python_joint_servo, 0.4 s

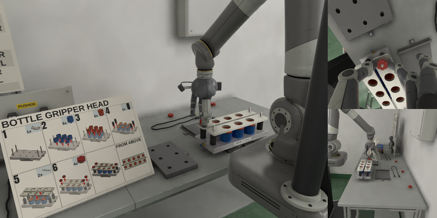R joints 12 1 16 132 -15 55 19, 422 22 130, 0 0 -100, 86 -50 0, 25, tips 0 -25 176, 30 98 175, 0 23 178, -30 95 176. Torso joints 750. Base. Camera -268 625 524, 80 -48 -36, -53 -85 -4
arm.servo_j([0.213, 0.015, 0.274, 2.296, -0.259, 0.967, 0.332])
arm.gripper.move(0.025)
arm.move_thumb(0.000, -0.025, 0.176)
arm.move_index(0.030, 0.098, 0.175)
arm.move_middle(0.000, 0.023, 0.178)
arm.move_ring(-0.030, 0.095, 0.176)
torso.move(0.750)
base.move(0.000, 0.000, 0.000)

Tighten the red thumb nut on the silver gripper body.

arm.servo_j([0.211, 0.012, 0.274, 2.299, -0.258, 0.966, 0.413])
arm.gripper.move(0.010)
arm.move_thumb(0.000, -0.014, 0.172)
arm.move_index(0.030, 0.095, 0.176)
arm.move_middle(0.000, 0.003, 0.170)
